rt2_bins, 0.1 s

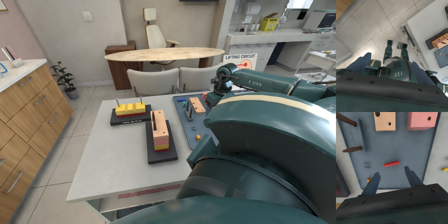R 202 -582 965, 0 0 -100, -51 -86 0, 68. L 257 131 1387, 0 0 -100, 0 -100 0, 110. Base. Head -52 40. Camera 82 -67 1382, 47 -60 -64, -79 -62 0

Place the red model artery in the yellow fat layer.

0 128 128 125 128 128 128 98 128 128 128 128 128 128 0 128 128 128 128 128
